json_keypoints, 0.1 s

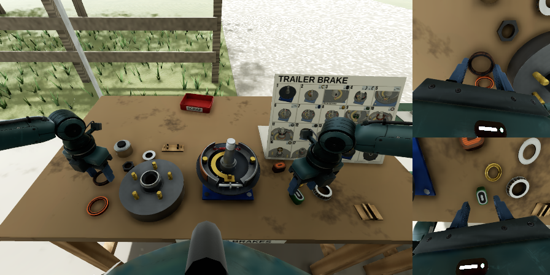R 392 -276 864, 0 0 -100, 26 -96 0, 54. L 448 334 845, 0 0 -100, -26 -97 0, 56. Base. Head 0 44. Camera 111 0 1337, 72 0 -70, 0 -100 0
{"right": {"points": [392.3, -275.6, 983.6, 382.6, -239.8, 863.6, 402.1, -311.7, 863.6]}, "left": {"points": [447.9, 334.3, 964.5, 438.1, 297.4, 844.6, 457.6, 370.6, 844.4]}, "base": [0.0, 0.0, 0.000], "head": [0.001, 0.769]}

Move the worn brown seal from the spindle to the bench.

{"right": {"points": [391.3, -276.5, 961.6, 383.1, -246.8, 841.5, 399.6, -306.7, 841.7]}, "left": {"points": [447.7, 333.4, 943.5, 439.3, 301.2, 823.6, 456.3, 364.8, 823.4]}, "base": [0.2, 0.1, 0.000]}
